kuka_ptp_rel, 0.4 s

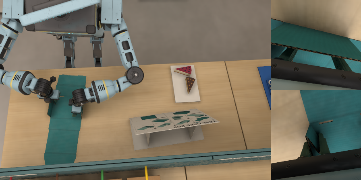R joints 100 29 -81 109 71 -94 78, 455 -97 764, 0 0 -100, 2 100 0, 17. L joints 99 27 -80 99 76 -76 -22, 495 33 757, 0 -31 -95, 100 -1 0, 85. Torso joints 336. Base. Camera 904 338 2090, -37 4 -93, -2 100 5

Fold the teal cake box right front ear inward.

R: PTP_REL {A1 2.72, A2 1.24, A3 1.09, A4 1.95, A5 3.46, A6 -1.38, A7 0.62}
R: GRIP(69.7)
L: GRIP(85.5)
